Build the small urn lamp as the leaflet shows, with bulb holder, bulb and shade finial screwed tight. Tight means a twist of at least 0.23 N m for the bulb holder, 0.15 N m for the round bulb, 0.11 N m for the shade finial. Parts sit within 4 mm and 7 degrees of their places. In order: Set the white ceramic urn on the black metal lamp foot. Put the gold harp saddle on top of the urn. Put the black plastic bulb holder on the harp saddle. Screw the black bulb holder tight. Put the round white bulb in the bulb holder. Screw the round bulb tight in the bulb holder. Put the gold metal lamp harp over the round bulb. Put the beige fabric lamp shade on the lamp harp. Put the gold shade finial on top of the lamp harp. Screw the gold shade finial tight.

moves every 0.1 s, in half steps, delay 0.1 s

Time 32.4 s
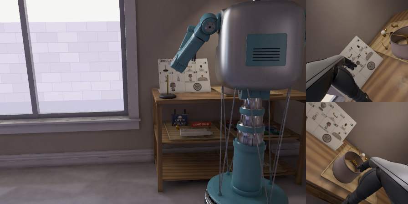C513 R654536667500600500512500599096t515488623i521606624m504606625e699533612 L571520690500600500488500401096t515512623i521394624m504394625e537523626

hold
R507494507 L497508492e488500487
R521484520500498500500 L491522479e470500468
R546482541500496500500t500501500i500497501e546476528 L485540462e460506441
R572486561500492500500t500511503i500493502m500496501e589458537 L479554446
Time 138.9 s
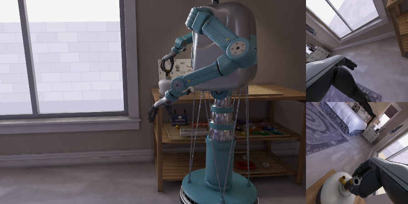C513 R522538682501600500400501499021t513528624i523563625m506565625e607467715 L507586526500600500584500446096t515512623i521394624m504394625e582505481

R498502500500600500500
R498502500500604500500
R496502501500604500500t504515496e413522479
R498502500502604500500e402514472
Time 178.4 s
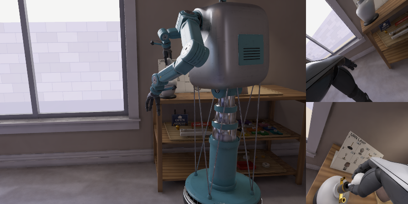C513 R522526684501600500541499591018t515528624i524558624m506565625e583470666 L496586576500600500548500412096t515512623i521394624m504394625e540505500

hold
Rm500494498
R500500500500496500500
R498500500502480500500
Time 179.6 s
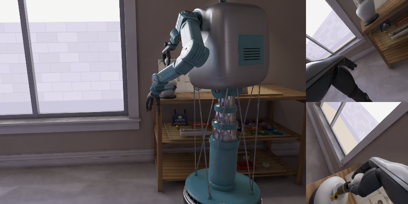C513 R521526682502600509437494577018t516529624i523558624m507565625e606475687 L496586576500600500548500412096t515512623i521394624m504394625e540505500

R501502496501400496500
R501502496499402496500e552490528
R504502498500404498500e539490517
R504502501498410498500
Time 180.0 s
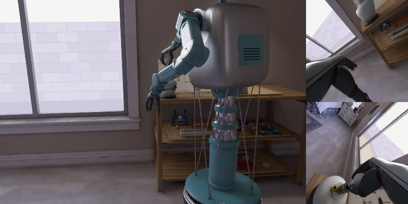C513 R521527681498599511401496516018t516528624i523558624m507564625e617474693 L496586576500600500548500412096t515512623i521394624m504394625e540505500

R504500501498416500500
R504502501498420500500
R504500501498418500500
R504500499500418500500
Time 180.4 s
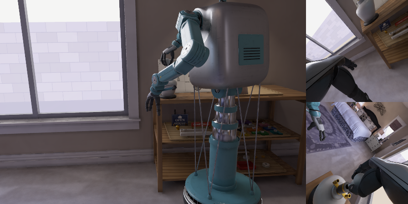C513 R522527681493599507410497457018t516528624i523558624m507564625e616478692 L496586576500600500548500412096t515512623i521394624m504394625e540505500

R504500499500432502500
R502498500500450502500
R502500502500472500500
R500502502
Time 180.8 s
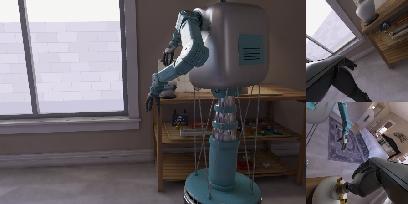C513 R523526681489599503437495422018t516528624i523557624m507564625e609480688 L496586576500600500548500412096t515512623i521394624m504394625e540505500

Rt499507499i499499500m499493498
R500500500502502500500t499506499m499494498
hold
R500500502
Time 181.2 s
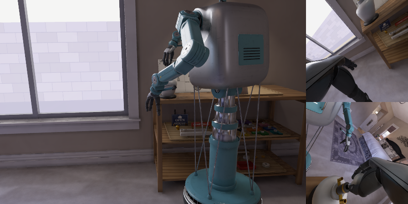C513 R523527681490599503438496421018t515528625i523558625m506564626e609480688 L496586576500600500548500412096t515512623i521394624m504394625e540505500

hold
hold
R500502500
R502504500
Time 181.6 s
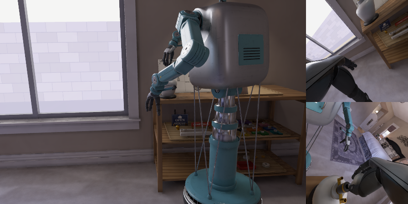C513 R523527681490599503438496421018t515528625i523558625m506564626e609480688 L496586576500600500548500412096t515512623i521394624m504394625e540505500

R502506500
R500508502498500502500
R500510502
R500510500
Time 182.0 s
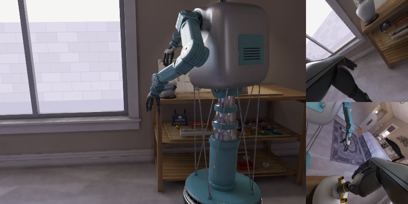C513 R523528682489599502438495422018t515528625i523558625m506564626e610482688 L496586576500600500548500412096t515512623i521394624m504394625e540505500

R500508500
R500506500i501500500
R500504500t501502499m500499500
Rt501502499i501499500m500500501
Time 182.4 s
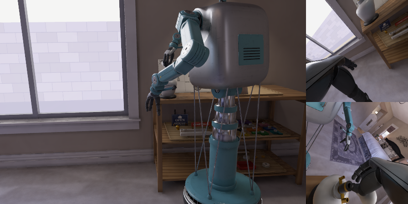C513 R523530682489599502438495421009t515534623i523557624m506559624e610482688 L496586576500600500548500412096t515512623i521394624m504394625e540505500

Rt500499501i500500501m500501502
Rt500501501i500498501m500498501
Ri500497500m500496500
Rt500504501i500495500m500495500
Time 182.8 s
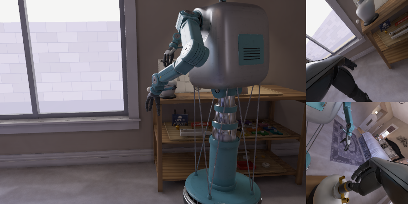C513 R523530682489599502438495421007t515535624i524555625m506558625e610482688 L496586576500600500548500412096t515512623i521394624m504394625e540505500

Ri500495500m500496500
Rt500504500m500496500
Rt500506500m500496500
Rt500503499m500499500
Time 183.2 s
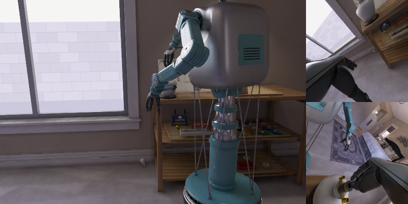C513 R523530682489599502438495421000t515539625i524551625m506552625e610482688 L496586576500600500548500412096t515512623i521394624m504394625e540505500

Rt500507498i499497499m500498499
Rt501510496i499495498m500496498
Rt501511497i499494498m500495498
Rt501509497
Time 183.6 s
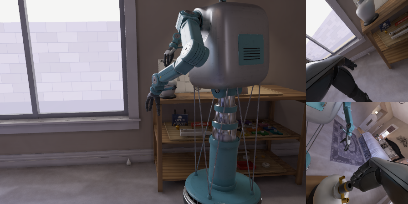C513 R523530682489599502438495421000t515543624i524550625m506550625e610482688 L496586576500600500548500412096t515512623i521394624m504394625e540505500

Ri498495498
R500496502t501506498i498497499m500498499
R502490502t500502499i499500499m500500499
R513482504500504500500t500493500i500508500m500508500
R527476507500510498500t500496501i501505500m500503501
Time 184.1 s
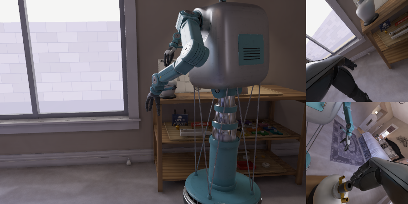C513 R523529682489599502438495422000t515542624i524551625m507551624e611482689 L496586576500600500548500412096t515512623i521394624m504394625e540505500

R550472514500520498500t500493501i500507500m500507501e565482534
R571472517498530496500t500497500i500502500m500502500e592480541
R594476524496538497500t500493500i500507500m500507500e616482539
R611482530495546495500t500498500i500502500m500501500e633482529
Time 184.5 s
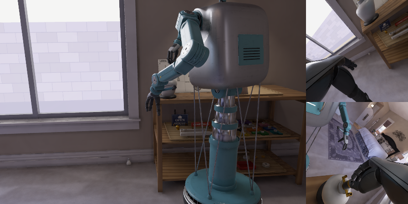C513 R535523685491600504425496433007t515536624i524558625m507558625e629478697 L496586576500600500548500412096t515512623i521394624m504394625e540505500

R619486533495550495500t500494500i500506500m500506500e641480516
R621486531493552495500t500499500i500501500m500501500e639478502
R623488533493552495500t500494500i500506500m500507500
R624488538495552495500t500498500i500501500m500501500
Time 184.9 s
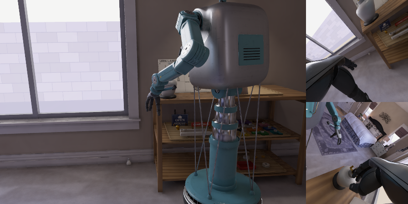C513 R560520692495600503406497465016t515531624i524563625m507562625e659474698 L496586576500600500548500412096t515512623i521394624m504394625e540505500

R621490545496548497500t500493500i500506500m500506500
R616492552496544499500t500499500i500501500m500501500
R609500563498538502500t500494500i500506500m500506500
R602506574499532504500t500490500i500510500m500510500
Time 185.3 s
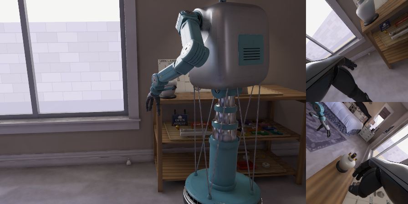C513 R585518702497600501400497499026t515526624i524567625m507567625e684472688 L496586576500600500548500412096t515512623i521394624m504394625e540505500

R593510581501528506500t500488500i500512500m500512500
R588512587503526508500i500508500
R586512590503524510500
R588512591503524510500
